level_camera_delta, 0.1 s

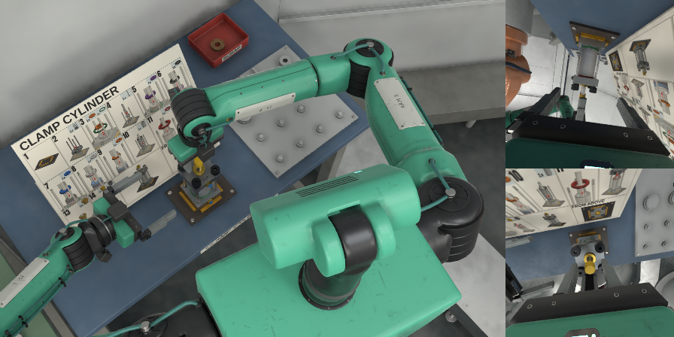R -71 1259 607, 0 100 0, 78 0 63, 45. L -167 1299 537, 72 21 66, -67 0 74, 110. Base. Camera 1436, 4 91 42, 100 -4 0

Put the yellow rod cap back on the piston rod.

R501500500500500500515 B500500500
